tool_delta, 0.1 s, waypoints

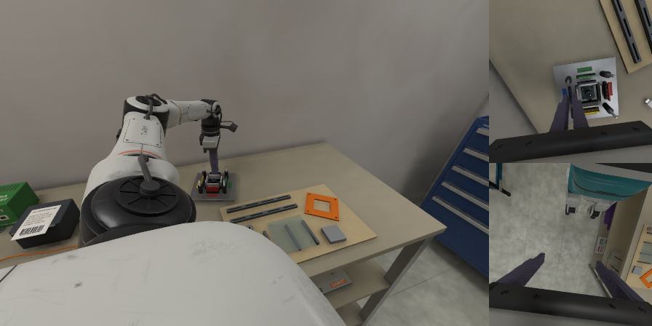R 319 188 -83, 0 100 0, -34 0 94, 128. L -122 489 701, 0 100 0, -1 0 -100, 9. Base. Head 70 33. Camera 1393, 0 54 84, 100 0 0

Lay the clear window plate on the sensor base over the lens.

R500500500 L510510460500500500540 B500500500 E496500
